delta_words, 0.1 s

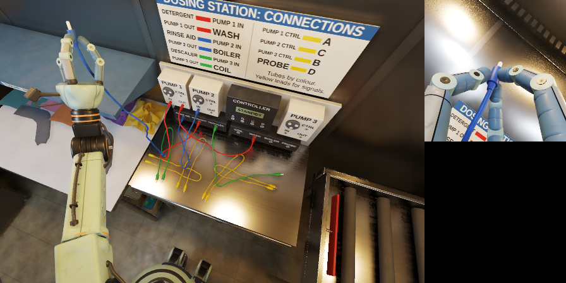R -317 279 412, -1 -67 75, 94 -26 -22, 11, tips 0 -14 145, 11 5 145, -12 7 145. Base. Camera 1909, -2 88 48, 100 2 0

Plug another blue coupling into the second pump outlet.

R right 21 up 27 away 1 cw 2 close 11t499506497i498499499m506493496 B500500500
